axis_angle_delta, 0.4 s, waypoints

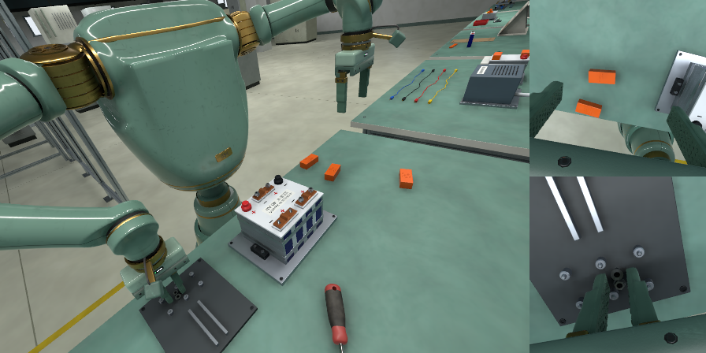R 287 -310 33, 0 0 -100, -10 -100 0, 20. L 412 259 284, 0 0 -100, 0 -100 0, 110. Base. Camera 680 -335 504, -61 55 -57, 73 66 -15

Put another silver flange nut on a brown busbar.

right position: 0.2 0.0 -0.9; rotation: -0.03 0.13 0.99 0.5
left position: 0.0 0.0 0.0
base: 0.0 0.0 0.0
